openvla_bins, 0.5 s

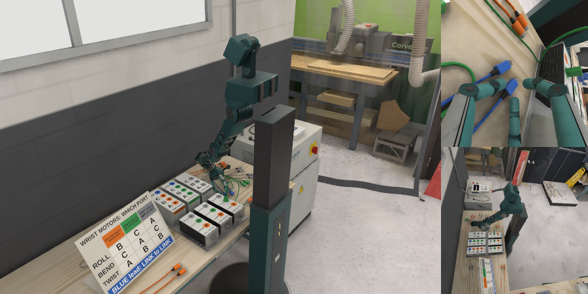R 23 266 2059, 43 84 -35, -62 -1 -79, 34, tips 0 -25 152, 22 13 153, -22 13 153. Base. Camera 1252, -2 -88 -48

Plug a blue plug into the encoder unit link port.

130 131 127 128 128 128 61 128 128 128 128 128 128 128 128 128 128 128 128
